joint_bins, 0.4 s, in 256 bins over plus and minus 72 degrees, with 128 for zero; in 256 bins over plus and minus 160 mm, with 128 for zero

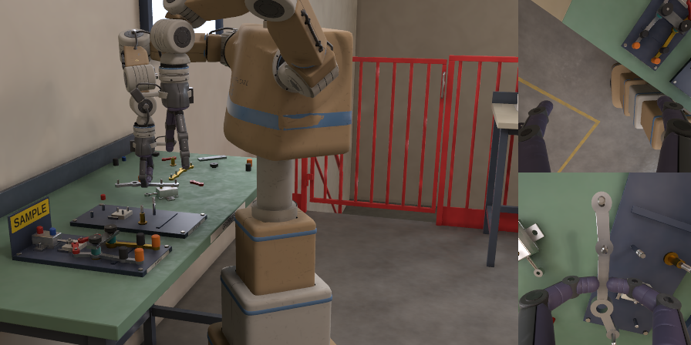R joints 94 20 -110 113 -71 -4 113, 323 -170 940, 0 0 -100, 37 93 0, 7, tips 0 -14 129, 0 10 130. L joints 142 42 -127 118 -74 33 -112, 338 315 1152, 0 0 -100, 0 -100 0, 126, tips 0 75 146, 0 -74 147. Torso joints 591. Base. Camera 609 1573 1472, -32 -91 -27, -94 34 0

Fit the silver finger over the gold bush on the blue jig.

127 93 129 98 129 137 160 0 128 128 128 128 128 128 129 128 127 128 128 129 128 255 128 128 128 128 128 128 126 128 128 128
